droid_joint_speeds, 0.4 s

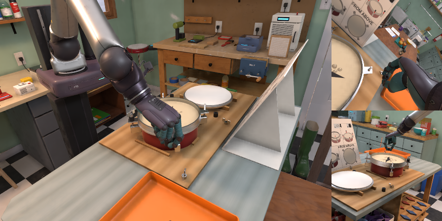R joints 5 44 -3 83 45 27 -64, 681 -11 109, 0 0 -100, 93 37 0, 9, tips 15 36 123, 24 59 125, 6 61 125, -10 43 56, -22 42 51. Torso joints 754. Base. Camera 1024 -319 469, -64 58 -50, 69 72 -5

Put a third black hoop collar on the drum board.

[0.20, 0.27, 0.27, -0.01, 0.10, -0.27, -0.29, 1.00, 0.000, 0.000, 0.000, 0.000, 0.000, 0.000, 0.000, 0.000, 0.000, 0.000, 0.000, 0.000, 0.000, 0.000, 0.000, 0.000, 0.000, 0.000, 0.000]
